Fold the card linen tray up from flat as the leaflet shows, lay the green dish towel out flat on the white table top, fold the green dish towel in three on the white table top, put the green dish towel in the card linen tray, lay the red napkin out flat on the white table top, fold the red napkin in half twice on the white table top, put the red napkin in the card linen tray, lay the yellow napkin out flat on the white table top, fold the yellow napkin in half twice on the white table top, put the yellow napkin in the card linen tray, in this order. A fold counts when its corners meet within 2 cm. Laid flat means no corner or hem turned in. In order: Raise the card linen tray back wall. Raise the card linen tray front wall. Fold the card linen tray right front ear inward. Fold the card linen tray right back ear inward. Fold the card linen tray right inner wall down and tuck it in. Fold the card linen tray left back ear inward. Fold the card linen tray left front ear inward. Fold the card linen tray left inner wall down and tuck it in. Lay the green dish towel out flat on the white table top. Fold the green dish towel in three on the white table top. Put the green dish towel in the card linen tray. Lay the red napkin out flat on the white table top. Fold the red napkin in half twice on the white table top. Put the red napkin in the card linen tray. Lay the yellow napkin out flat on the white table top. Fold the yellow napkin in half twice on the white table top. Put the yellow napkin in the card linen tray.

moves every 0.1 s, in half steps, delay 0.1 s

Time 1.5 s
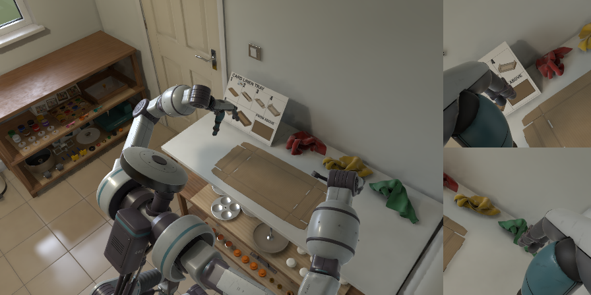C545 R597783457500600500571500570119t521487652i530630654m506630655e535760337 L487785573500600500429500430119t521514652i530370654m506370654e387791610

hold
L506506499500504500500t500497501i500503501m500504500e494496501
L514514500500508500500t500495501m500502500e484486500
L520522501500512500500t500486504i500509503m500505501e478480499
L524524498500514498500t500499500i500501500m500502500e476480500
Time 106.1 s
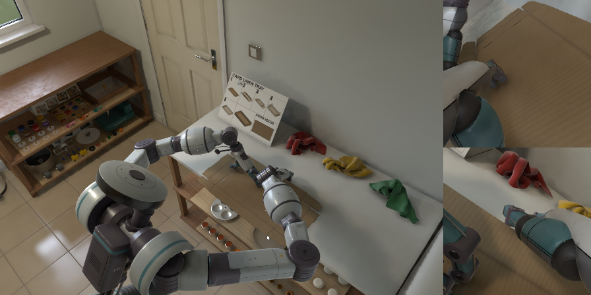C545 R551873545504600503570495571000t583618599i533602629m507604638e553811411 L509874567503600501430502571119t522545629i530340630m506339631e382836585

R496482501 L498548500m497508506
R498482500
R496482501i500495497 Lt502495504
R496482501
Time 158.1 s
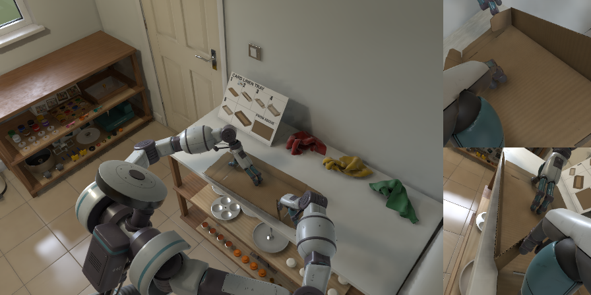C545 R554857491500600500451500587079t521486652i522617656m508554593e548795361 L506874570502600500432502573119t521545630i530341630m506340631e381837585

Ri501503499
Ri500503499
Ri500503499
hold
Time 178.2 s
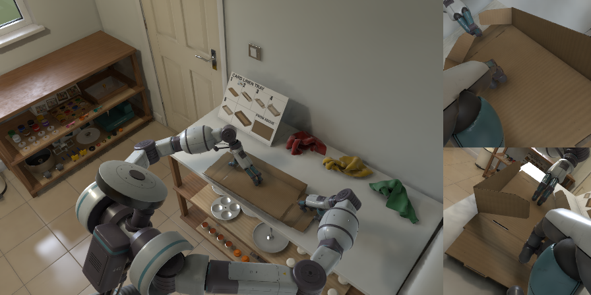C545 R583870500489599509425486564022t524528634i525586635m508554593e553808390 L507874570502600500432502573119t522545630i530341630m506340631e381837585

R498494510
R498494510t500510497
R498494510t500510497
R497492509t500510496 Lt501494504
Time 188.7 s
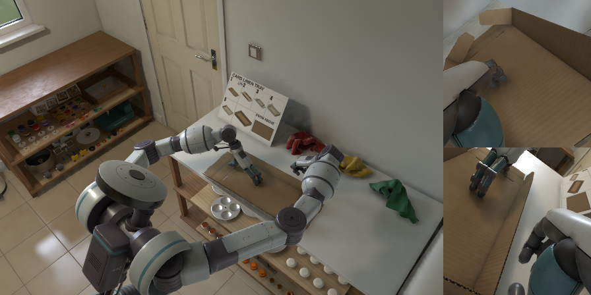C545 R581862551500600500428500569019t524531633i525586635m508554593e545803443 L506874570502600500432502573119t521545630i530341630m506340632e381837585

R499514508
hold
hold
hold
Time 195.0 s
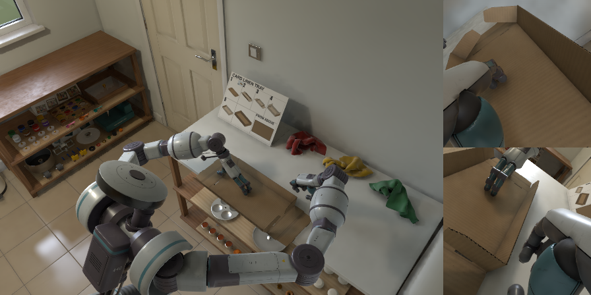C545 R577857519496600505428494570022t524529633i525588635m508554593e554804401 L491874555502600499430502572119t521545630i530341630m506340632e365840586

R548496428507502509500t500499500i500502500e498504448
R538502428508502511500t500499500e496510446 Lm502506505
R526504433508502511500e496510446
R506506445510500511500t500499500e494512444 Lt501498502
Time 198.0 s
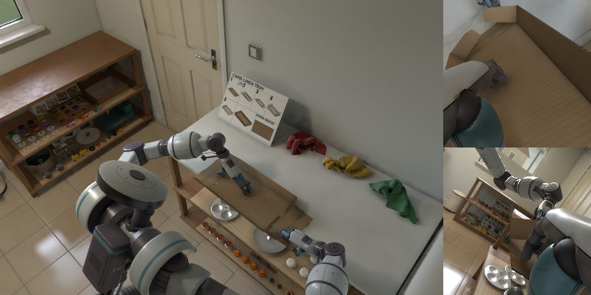C545 R551875465464586537440449561026t524526633i525591635m508554593e538811340 L491874555502600500431501572119t521545630i530341630m506339631e365840586

hold
hold
R495504509
R486504516
R483504521
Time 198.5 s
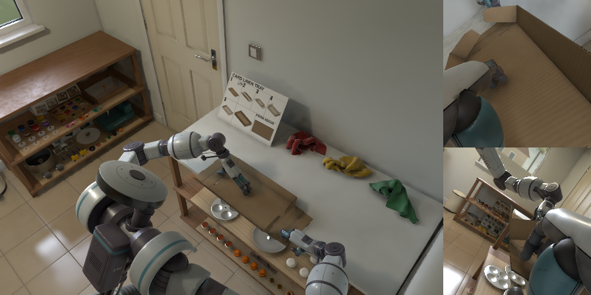C545 R551875465464586537440449561026t524526633i525591635m508554593e538811340 L491874555502600500431501572119t521545630i530341630m506339631e365840586

R485504521
R489504518
R489502518 Lm503508505
R490494516
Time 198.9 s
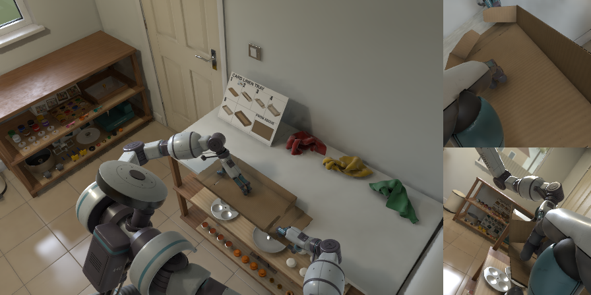C545 R547875469464586537440449561026t524526633i525591635m508554593e538812341 L491874555502600500431501572119t521545630i530341630m506339631e365840586

R492484513
R497474509 Lm503508506
R501470506 Lt501497503
R501466504
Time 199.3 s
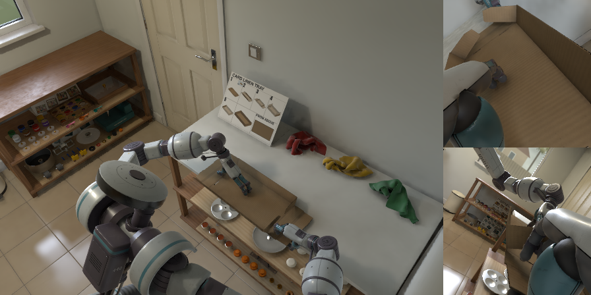C545 R545872471464586537440449561026t524526633i525591635m508554593e538812341 L491874555502600500431501572119t521545630i530341630m506339631e366840586

R499464506
R498464510 Lt501496503
R494466515498500500500
R493466517498500498500
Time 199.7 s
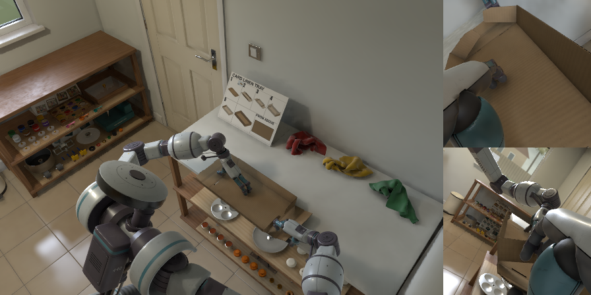C545 R545864472464586537440449561027t524525633i525591635m508554593e538810341 L491874555502600500431502572119t522545629i530341630m506340631e366840586

R491466520495500497500e505486507
R489468522495500497500e508486511
R487470524495500497500
R484476525495500497500
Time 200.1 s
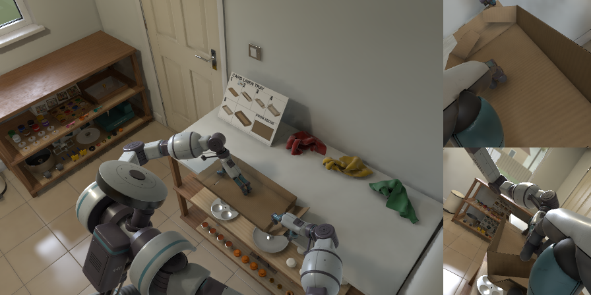C545 R543857476466587535439451562027t525525634i525591635m508554593e539808342 L491874555502600500431501572119t522545630i530341630m506339631e366840586

R484476527495500497500 Lt500495503
R484482527495500497500
R484482527495500497500
R484486527495500495500 Lm503508507
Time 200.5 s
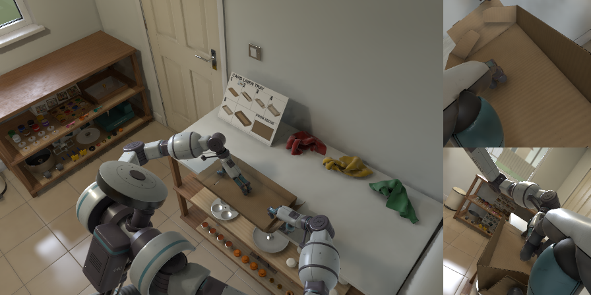C545 R539852480468589532438455564027t525525633i525591635m508554593e541807344 L491874555502600500431501572119t521544630i530341630m506339631e366840586

R484490527495500495500t499501499
R483494523 Lm503509507
R485496521497500496500
R487498520497500496500 Lm503509506
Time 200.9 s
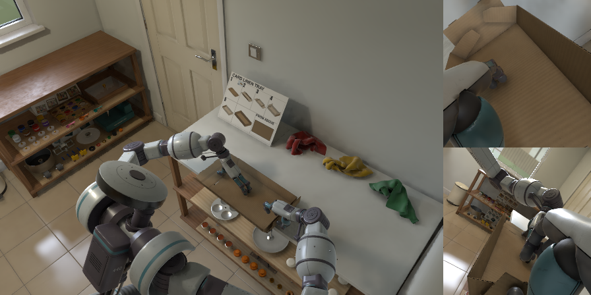C545 R535849485471591529436459565027t524525633i525591635m508554593e542807348 L491874555502600500431501572119t521544630i530341630m506339632e365840586

R487498520497500496500 Lt501497503m503509506
R487500520496500499500
R489500518e506492515
R492502513498498498500 Lt501496503
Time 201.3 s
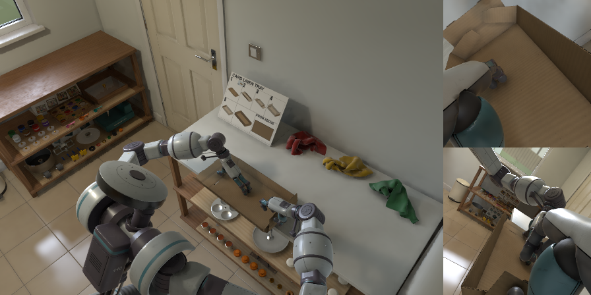C545 R532849488473593527435462566027t524525633i525591635m508554593e544807350 L491874555502600500431502572119t521545630i530341630m506339632e365840586

R499502506
R503504504500500500500t500501500 Lm503509505
Lt500496503
hold
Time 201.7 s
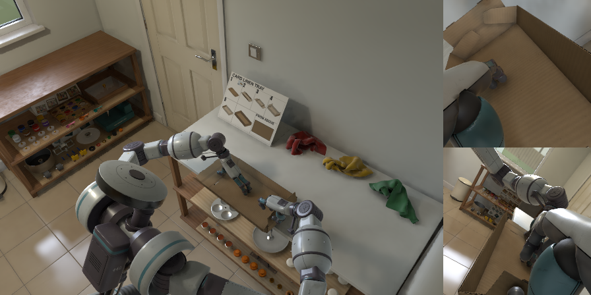C545 R531848489474593526435463566026t524526633i525591635m508554593e544806352 L491874555502600499431502572119t522545630i530341630m506340632e365840586

R501502504t500500501
R499498506498500498500 Lt500495503
R498494510495500497500
R496494515495500497500 Lm503509506
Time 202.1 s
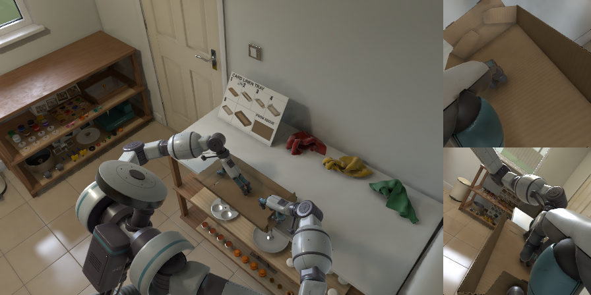C545 R531848490474593526435463566026t524526634i525591635m508554593e544805352 L491874555502600500431501572119t521545629i530341630m506340631e365840586

R493496517495500495500
R491502522493500493500 Lt501495503
R489506524493500493500t499500499
R489508524493500493500
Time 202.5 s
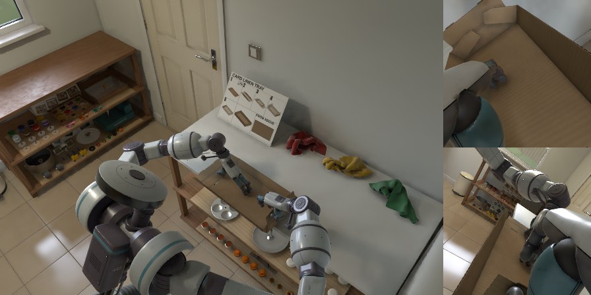C545 R529847492478595522434469568026t524526634i525591635m508554593e546805355 L491874555502600500430501572119t521545630i530341630m506339631e365840586

R489510524493500493500 Lt501496503m503510507
R491512522493500495500
R493516517493500495500
R496516515495500495500
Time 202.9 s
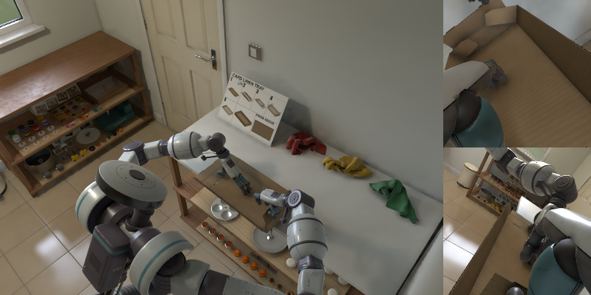C545 R527849496483597518432475569027t524525633i525591635m508554593e548804361 L491874555502600500431501572119t521544630i530341630m506339631e365840586

R498514514495500495500
R500510510
hold
hold
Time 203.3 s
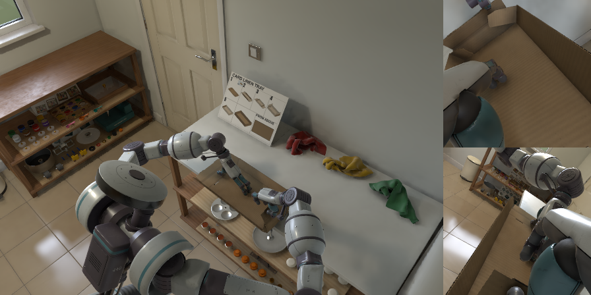C545 R526850498486598514432480570027t524525633i525591635m508554593e549804364 L491874555502600500431501572119t521545630i530341630m506339631e365840586

Rt500500501
R504504501
R510504500
R518502497498498500500
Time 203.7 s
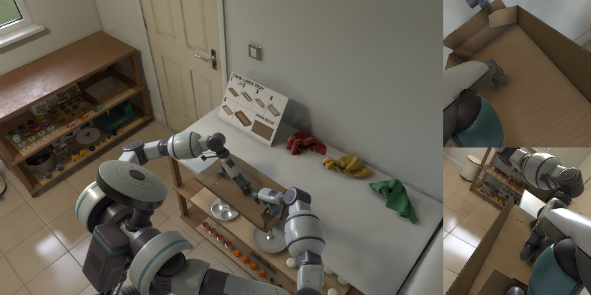C545 R526850498486598514432480570026t524526633i525591635m508554593e549804364 L491874555502600500431501572119t521545630i530341630m506339631e365840586

R521502495498498498500
R523500494497500496500e499490496
R527500494495500497500e502488498
R530500495495500497500 Lm503511507
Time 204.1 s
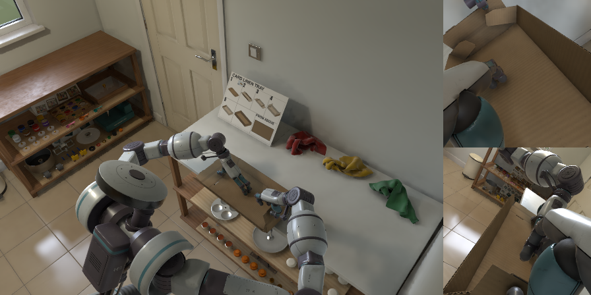C545 R531850496488598513431482570027t524525634i525591635m508554593e548803363 L491874555502600500431501572119t521545630i530341630m506339631e365840586

R532502499495500497500
R535502501495500497500
R531504501495500497500
R531506501
